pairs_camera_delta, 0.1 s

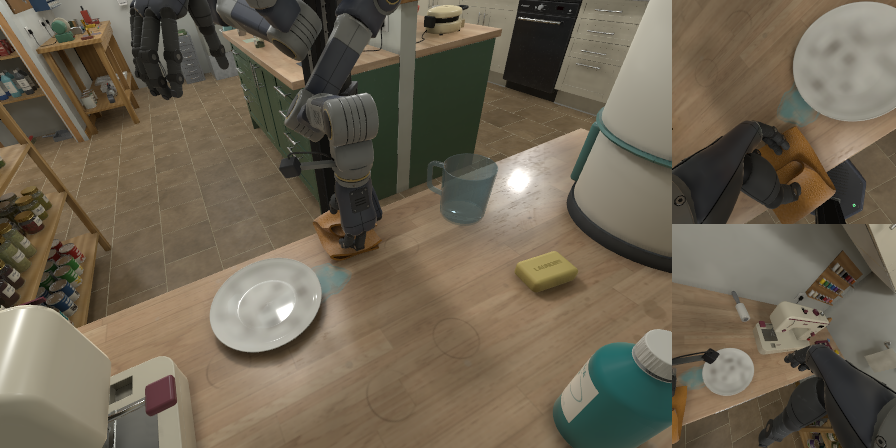R -195 -215 468, 10 75 65, -33 64 -69, 96, tips 15 -12 123, 21 106 124, 4 106 125, -13 107 122, -28 104 102. L 9 2 656, -20 21 96, -38 -92 12, 50, tips 15 -14 125, 24 -79 126, 7 -79 125, -10 -41 66, -22 -39 59. Camera 487, -10 -75 -65

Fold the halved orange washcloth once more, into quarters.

R: position x=+0 y=+0 z=+0 rotation rx=-0.1 ry=+0.0 rz=+0.0 | L: position x=+5 y=-1 z=-11 rotation rx=-4.5 ry=+6.8 rz=+4.4 grip=-1 thumb thumb_x=+0 thumb_y=+0 thumb_z=+0 index index_x=+0 index_y=+0 index_z=+0 middle middle_x=+0 middle_y=+0 middle_z=+0 ring ring_x=+0 ring_y=+0 ring_z=+0 little little_x=+0 little_y=+0 little_z=+0
